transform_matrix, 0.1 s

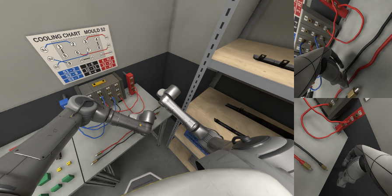R 616 -329 106, 11 -33 -94, 94 34 -1, 10, tips 17 32 122, 18 69 123, 7 47 80, -11 44 71. L 520 -36 15, -10 40 -91, -95 -31 -3, 8, tips 17 -33 123, 18 -69 124, 7 -47 80, -11 -43 72. Base. Camera 132 -28 715, 65 -22 -73, -32 -95 0
right matrix: -0.323 0.939 0.115 0.616 0.879 0.343 -0.330 -0.329 -0.350 -0.006 -0.937 0.106; gripper: 0.010; thumb: 0.017 0.032 0.122; index: 0.018 0.069 0.123; middle: 0.007 0.047 0.080; ring: -0.011 0.044 0.071
left matrix: 0.295 -0.950 -0.100 0.520 -0.864 -0.310 0.397 -0.036 -0.408 -0.030 -0.912 0.015; gripper: 0.008; thumb: 0.017 -0.033 0.123; index: 0.018 -0.069 0.124; middle: 0.007 -0.047 0.080; ring: -0.011 -0.043 0.072
base: 0.000 0.000 0.000

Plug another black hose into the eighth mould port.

right ring: -0.011 0.043 0.072
left matrix: 0.295 -0.950 -0.100 0.521 -0.864 -0.310 0.397 -0.036 -0.408 -0.031 -0.912 0.012; index: 0.018 -0.068 0.124; middle: 0.006 -0.047 0.080; ring: -0.011 -0.044 0.071
